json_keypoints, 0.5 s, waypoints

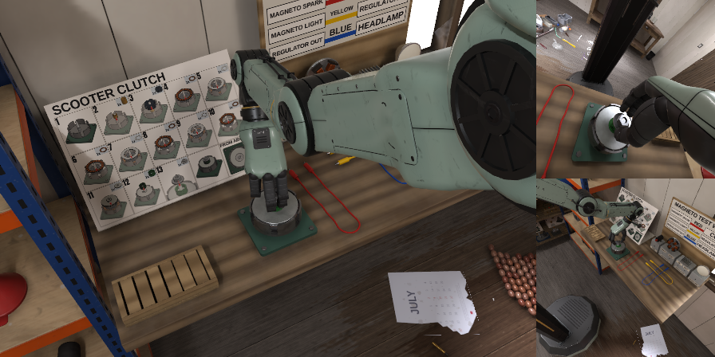R 569 -166 105, 0 1 -100, -82 57 0, 36, tips 19 29 149, 30 84 150, 8 84 150, -13 49 80. Camera 29 248 856, 56 -41 -72, -64 -76 -6
{"arm": {"points": [569.2, -167.2, 224.6, 592.4, -182.0, 104.4, 546.1, -150.3, 104.7], "thumb": [19.3, 28.5, 148.8], "index": [30.5, 83.6, 149.9], "middle": [7.9, 83.9, 149.6], "ring": [-13.3, 48.8, 80.0]}}

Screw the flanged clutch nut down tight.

{"arm": {"points": [568.6, -166.0, 226.2, 591.8, -181.0, 106.1, 544.0, -151.3, 106.3], "thumb": [19.3, 28.6, 148.8], "index": [30.3, 83.8, 149.8], "middle": [7.9, 84.0, 149.8], "ring": [-13.3, 48.8, 80.1]}}
